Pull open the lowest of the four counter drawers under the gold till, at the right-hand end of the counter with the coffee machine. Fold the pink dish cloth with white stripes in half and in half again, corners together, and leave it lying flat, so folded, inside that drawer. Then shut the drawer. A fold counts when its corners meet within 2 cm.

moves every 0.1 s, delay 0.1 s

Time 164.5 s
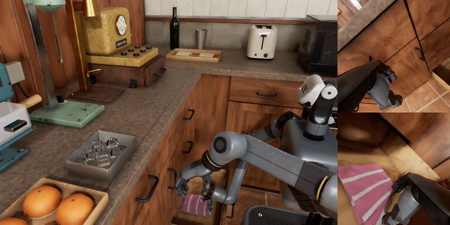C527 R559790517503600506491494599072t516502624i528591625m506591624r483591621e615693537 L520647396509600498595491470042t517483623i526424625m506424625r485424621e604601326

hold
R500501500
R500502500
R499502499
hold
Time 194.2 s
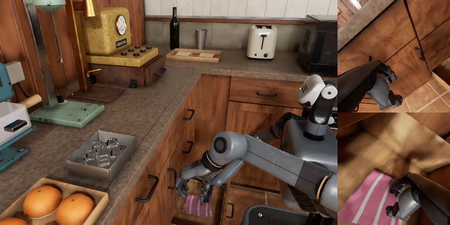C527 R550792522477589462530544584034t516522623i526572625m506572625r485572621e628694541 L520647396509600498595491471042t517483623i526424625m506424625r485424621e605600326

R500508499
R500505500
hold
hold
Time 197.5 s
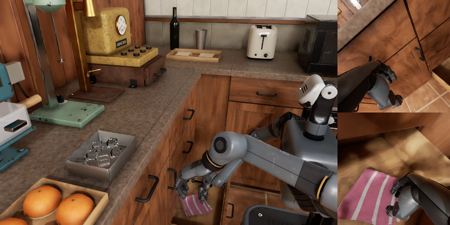C527 R551788521493596472513529595030t517524623i526570625m506571625r485571621e625692542 L520647396509600498595491471042t517483623i526424625m506424625r485424621e605600326

R513502489509516495500t500499500i500501500m500499500
R511502490508516495500i500501500
R510503491507517494500m500501500
R507503492506517494500m500500501
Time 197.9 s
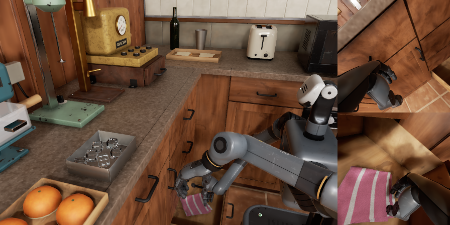C527 R555789517494598483535518592030t517523623i526570625m506570624r485570621e622697535 L520647396509600498595491471042t517483623i526424625m506424625r485424621e605600326

R506503493505517494500m500499500
R506504493505517494500m500499500
R505504494505517494500
R504504494504517494500e485505481
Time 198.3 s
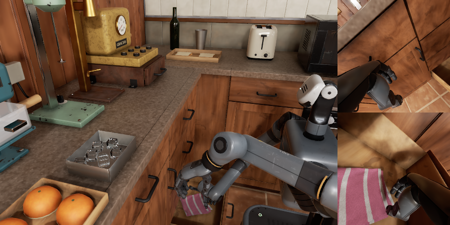C527 R558791515500600492559507581030t517523623i526570625m506570625r485570621e617701527 L520647396509600498595491471042t517483623i526424625m506424625r485424621e605600326

R503505495504517494500e484503482
R501505497503516495500
R500505498502513496500
R499504499501510498500
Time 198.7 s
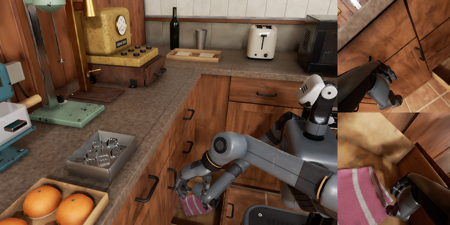C527 R559793513507600496578497563030t517523623i526570625m506570625r485570621e611702519 L520647396509600498595491471042t517483623i526424625m506424625r485424621e605600326

R500503499500506499500e498503489
R500501500500503499500
hold
hold
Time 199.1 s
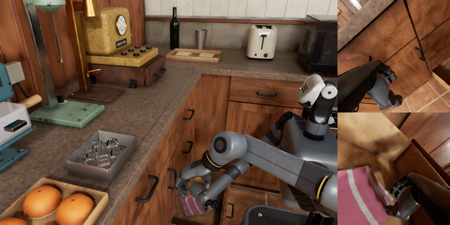C527 R559794513507600496580496560030t517523623i526570625m506570625r485570621e610703516 L520647396509600498595491470042t517483623i526424625m506424625r485424621e605600326

hold
R500502499
R500503497
R499504496
R499506496
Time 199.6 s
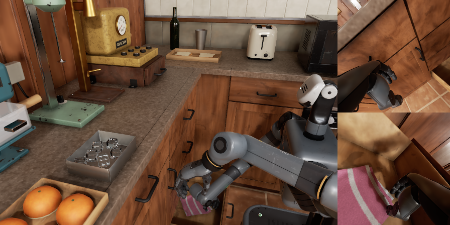C527 R559795512507600496580497560030t517523623i526570625m506570625r485570621e610703515 L520647396509600498595491471042t517483623i526424625m506424625r485424621e605600326

R499506497
R500506499
R501507499
R502508499
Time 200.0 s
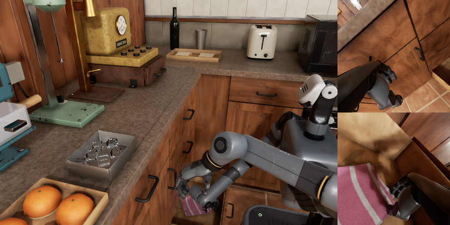C527 R558796511507600496580497560028t516526623i526570625m506570625r485570621e609703514 L520647396509600498595491471042t517483623i526424625m506424625r485424621e605600326

hold
Rt501496502
Rt501495502i500499500
Rt501494502
R503508500t501493502
R503508500500500499500
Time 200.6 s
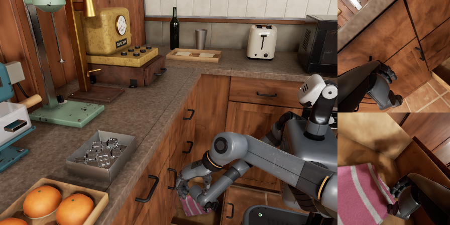C527 R558796511506600496580498560026t516527623i526570625m506570625r485570621e609703514 L520647396509600498595491471042t517483623i526424625m506424625r485424621e605600326

R503508500499500500500t502492502
R503508500499500500500
R503508500499500500500t502491502
R503509499498501500500t502491502
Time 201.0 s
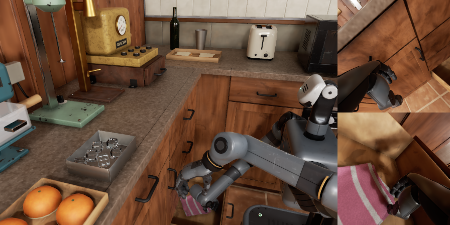C527 R558796512504600494580500560027t516526623i526569624m506570625r485570621e610703515 L520647396509600498595491471042t517483623i526424625m506424625r485424621e605600326

R503509499498501500500t503490502i500501501
R502509499499500500500t503490501i500502501
R502509498
Ri500503501
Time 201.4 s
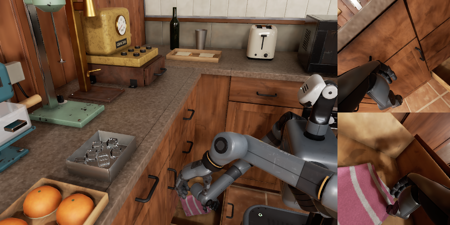C527 R558796512503600493580502560030t517522624i525568624m506570625r485570621e611703516 L520647396509600498595491470042t517483623i526424625m506424625r485424621e605600326

Ri500504501
Rt501498500i500502501r500498500
R502509497t500506499i500499500m500498500r501493500
R501509497t501514497i500495499m500496499
R501509497t502525493i499488497m500494498
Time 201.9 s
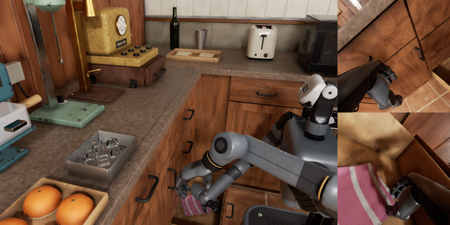C527 R558796512503600493580502559021t517529622i525567624m506567624r486564621e611703516 L520647396509600498595491471042t517483623i526424625m506424625r485424621e605600326

R500508497t504533487i498481494m500491496
R499507496t503526489i499483495m500492497r500498500
Rt502517493i499488496m500494498r500497500
R499505497i499486496m500496500r500497500
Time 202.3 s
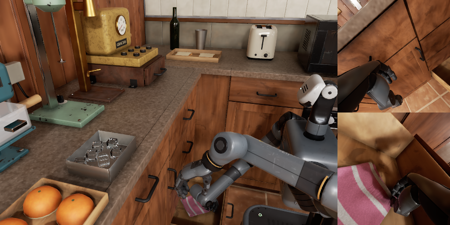C527 R558796511504600493581501559000t517546618i525560622m506559621r486562621e610703515 L520647396509600498595491471042t517483623i526424625m506424625r485424621e605600326

R498505496t503515493i499484495m500495500r500496500
Rt503516492i499482494m500494499r500496500
R498506496t503517492m500494499r500496500
R498506496i498481493m500494498r500497500
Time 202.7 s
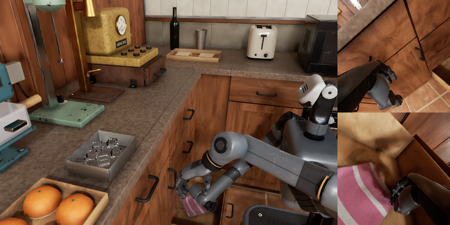C527 R557796511504600494581501559000t517547618i525560624m506557623r487557621e609703514 L520647396509600498595491470042t517483623i526424625m506424625r485424621e605600326

Ri498482494r500497500
Rt503514493i499483494m500495498
Rt502511495i499484495m500496499r500498500
Rt502508497i499486496m500497499
Rt502506498i499488496m500498499
Rt501503500i499490497m500499500r500499500
R500506497t501500501i499492498
R500505496t501498501i499493498m500500501
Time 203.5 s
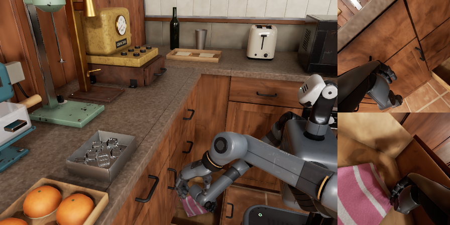C527 R557796510504600494581501559000t517544621i525559625m506556624r487553621e609703514 L520647396509600498595491471042t517483623i526424625m506424625r485424621e605600326

R500503497t500497501i500494499r500499500
R500501497t500497501i500496499
R500500499t500497502i500498500m500501500r500501500
R501499500t500494502i500502500m500503500r499506500
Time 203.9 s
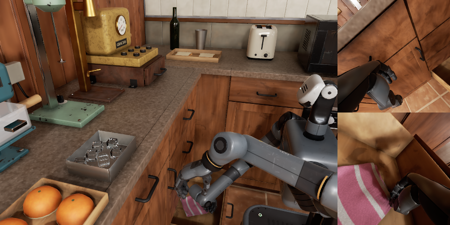C527 R556796510503600492580502559000t517540622i524557624m506557624r487553621e609703514 L520647396509600498595491471042t517483623i526424625m506424625r485424621e605600326

R501499500t500491501i500505500m500505500r499508500
R500499500t500493501i500503500m500503500
Rt500491501i500505501m500505501r499507500
R500498500t500495500i500503500m500503500r500504500
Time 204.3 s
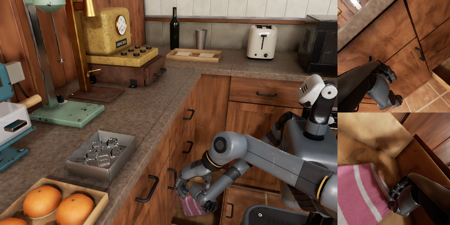C527 R556795510503600492580502559015t517531624i525562625m506562625r486563621e610703514 L520647396509600498595491471042t517483623i526424625m506424625r485424621e605600326

R501496501500498501500t500495500i501505500m500505500r500505500
R502494502500496502500t500499500i500502500m500502500r500502500
R503492505500493503500t500497500i500505500m500504500r500504500
R504491507499489504500i500503500
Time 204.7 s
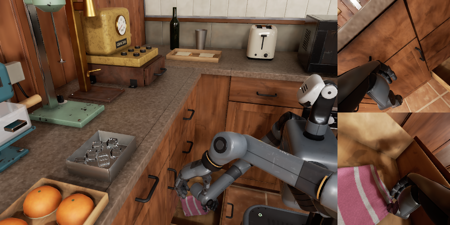C527 R557793511501600492577504564021t517528623i525565625m506566624r486566621e613703518 L520647396509600498595491470042t517483623i526424625m506424625r485424621e605600326

R504492511498486505500t500497500i500503500m500503500r500503500
R503493513498484505500t500498500i500502500m500502500r500502500
R504494514498483504500e516492526
R504494514497482504500t500499500i500501500m500501500r500501500
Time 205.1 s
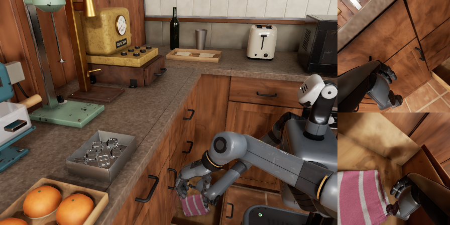C527 R559789516496599489559511580027t517525623i525569625m506569624r485569621e621701529 L520647396509600498595491471042t517483623i526424625m506424625r485424621e605600326

R503494514497482504500
R503494514497483505500t500499500i500501500m500501500r500501500
R502494514498483505500
R503495514498484504500
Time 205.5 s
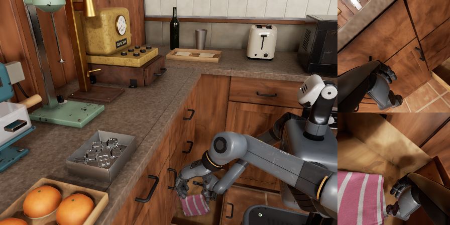C527 R560786523493598483531518593029t517524623i526570625m506570624r485570621e629696538 L520647396509600498595491471042t517483623i526424625m506424625r485424621e605600326

R502495511498487503500
R501496507499491502500
R501499503499496501500
hold
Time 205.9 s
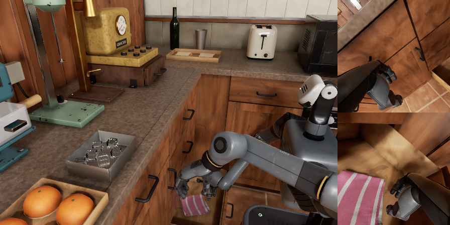C527 R561785525493598480520521596029t516524623i526570625m506570624r485570621e633693543 L520647396509600498595491471042t517483623i526424625m506424625r485424621e605600326

R500500500500500500500
hold
Rt500499500
R500501499501502500500
R500502496501505499500i500501500m500501500
R499504493502508497500e489506491
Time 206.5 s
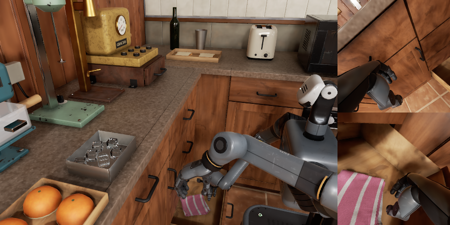C527 R561785525493598481522520595030t516524623i526570625m506570624r485570621e632694542 L520647396509600498595491471042t517483623i526424625m506424625r485424621e605600326

R498505490503511496500t500499500r500501500e485508487
R498506487503514496500
R498507485504516495500t500499500i500501500m500501500r500501500
R497507485504517494500
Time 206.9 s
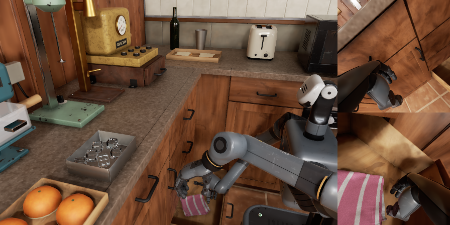C527 R560788520495599486540515590031t516523623i526571625m506571625r485571621e625699534 L520647396509600498595491471042t517483623i526424625m506424625r485424621e605600326

R497507485503517494500
R497507485503516493500
R497507486503516493500
R496506487502514494500
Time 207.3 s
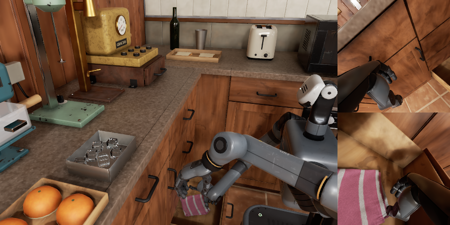C527 R559791513504600492565503576032t516523623i526572625m506572625r485571621e616703522 L520647396509600498595491471042t517483623i526424625m506424625r485424621e605600326

R497505489502512495500
R498503493501509496500
R499503495500506497500
R499501498
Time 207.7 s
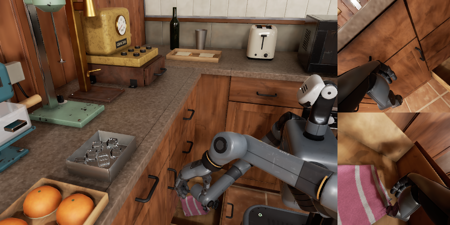C527 R558793510509599493575498566033t516523623i526572625m506572625r485571621e610703515 L520647396509600498595491471042t517483623i526424625m506424625r485424621e605600326

hold
hold
hold
R499501500
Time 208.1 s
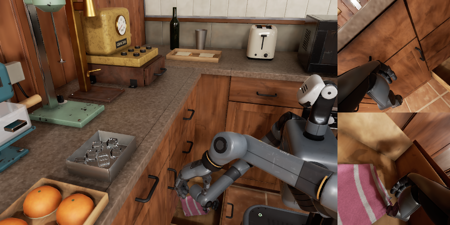C527 R558793509509599493576498565033t516523623i526572625m506572625r485571621e610703515 L520647396509600498595491471042t517483623i526424625m506424625r485424621e605600326

R498503499
R498505498
R498506498
R498506499
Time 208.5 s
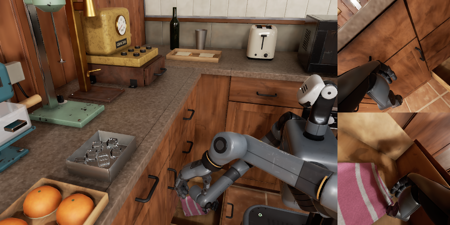C527 R557795509509599493576498565033t516523623i526572625m506572625r485571621e608703513 L520647396509600498595491471042t517483623i526424625m506424625r485424621e605600326

R499505500
R500504500
R500505499
Rt501499501
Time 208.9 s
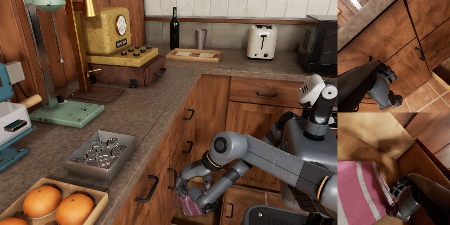C527 R557796509509599493576497565032t516523623i526572625m506572625r485571621e607703512 L520647396509600498595491470042t517483623i526424625m506424625r485424621e605600326

R500505500500500500500i500499500
Rt502498501
Rt502497501
Rt502499500i500497500m500498500r500499500
R501505499t502503500i500498500m500499500r500495500
Rt502510498i500494499m500497499
R500505498t503520495i499489497m500495498
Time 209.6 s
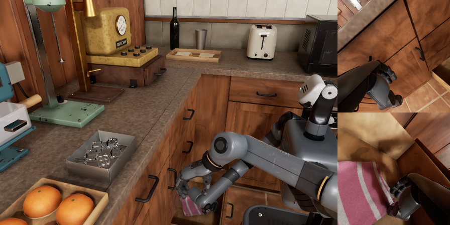C527 R556796509509599494576497565030t515525623i526572625m506570624r486568621e607703511 L520647396509600498595491471042t517483623i526424625m506424625r485424621e605600326

R500505498t504528490i499483495m500492497r500498500
R499504497t504526489i499482495m500492498r500498500
R498503497t502517493i499487497m500493499r500497500
Ri499486496m500495499r500497500
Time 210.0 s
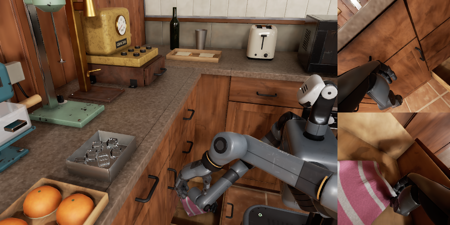C527 R556796508509599494576497565000t518548617i525564623m506561622r486565621e606703510 L520647396509600498595491471042t517483623i526424625m506424625r485424621e605600326

R499503498t503512495i499484496m500495500r500496500
R498504497t502510496i499485496r500496500
R498504497t502508497r500496500
R498504496t502506498i499486496r500496500
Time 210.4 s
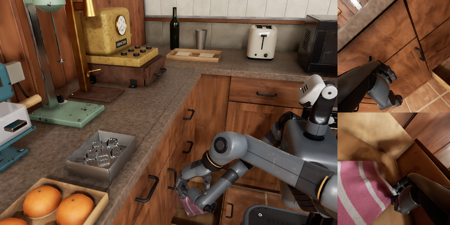C527 R555796508509599495576496565000t517549617i525564624m506557622r486561621e605702509 L520647396509600498595491470042t517483623i526424625m506424625r485424621e605600326

Rt501502500i499488497m500500501
Rt501498501i499491498m500501501r500498500
Rt500495502i499493499m500502501
Rt500494503i499494499r500499500
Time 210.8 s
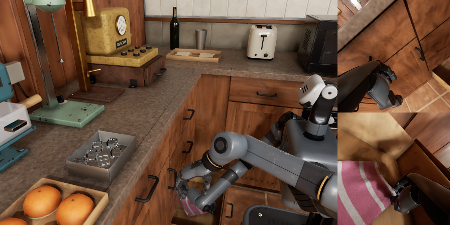C527 R555796508509599495576496565000t517546619i525563624m506558623r487557621e605702509 L520647396509600498595491471042t517483623i526424625m506424625r485424621e605600326

Rt500494503i500496500m500502501
Rt500495502
Rt500496501r500499500
hold
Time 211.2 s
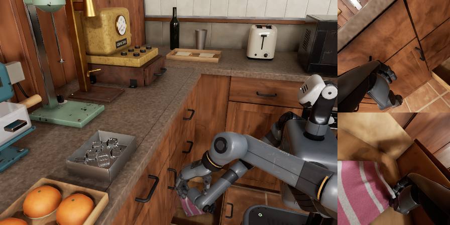C527 R555796508509599495576496565005t517539622i525563625m506559624r487556621e605702509 L520647396509600498595491471042t517483623i526424625m506424625r485424621e605600326

Rt500497501i500497499
hold
R500500498
R501494499498499501500t500497501i500497500e506500512
R504487503499496503500e515501523
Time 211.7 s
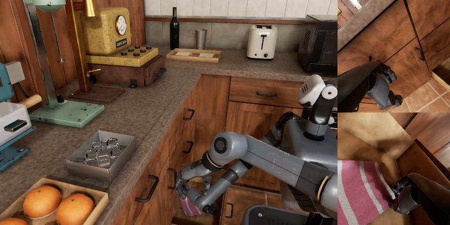C527 R555796507509599494576497565006t517537623i525561624m506559624r487556621e606703511 L520647396509600498595491471042t517483623i526424625m506424625r485424621e605601326

R506484507498493506500e524501528
R507486511497490507500t500498500i500501500m500501501r500501500e526499529
R506491514497487506500t500497500m500502501r500505500e523497528
R505494516497485505500t500495500i500503500m500504500r499508500
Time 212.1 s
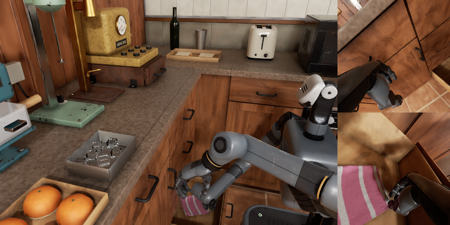C527 R557789511501600491565507576010t517534623i525561625m506560625r487557621e616702524 L520647396509600498595491470042t517483623i526424625m506424625r485424621e604600326

R504495517497484505500i500502500m500502500r499506500
R504495517497483505500t500496500i500503500m500503500r500505500
R504496517497483506500
R504496517497483506500t500497500i500503500m500503500r500503500
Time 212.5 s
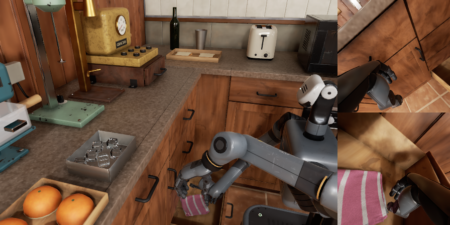C527 R559787518497599486546514588017t517530623i525564625m506564625r486564621e625699534 L520647396509600498595491470042t517483623i526424625m506424625r485424621e605600326

R504495516497484505500
R504496514498486504500t500497500i500502500m500502500r500502500e513486519
R503497511498489503500
R501498506499494502500m500501500
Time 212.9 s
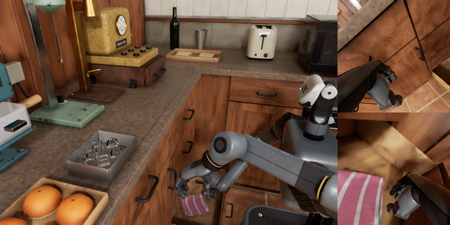C527 R560785525493598481522520595023t517527623i525567625m506566625r486567621e632693543 L520647396509600498595491470042t517483623i526424625m506424625r485424621e605600326

hold
hold
R500501499500503499500i500501500m500501500r500501500
R499502496501505499500t500498500i500502500m500502500r500502500
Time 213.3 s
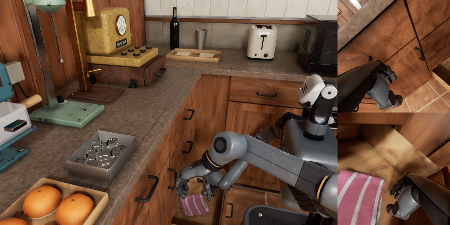C527 R560785525493598480522521595024t517526623i525567625m506567625r486567621e632693543 L520647396509600498595491471042t517483623i526424625m506424625r485424621e605600326

R497504492502508498500
R497505489503511496500t500497500i500503500m500502500r500502500
R496506487504514495500i500502500m500502500r500502500
R495507485504516495500t500498500i500502500m500502500r500502500
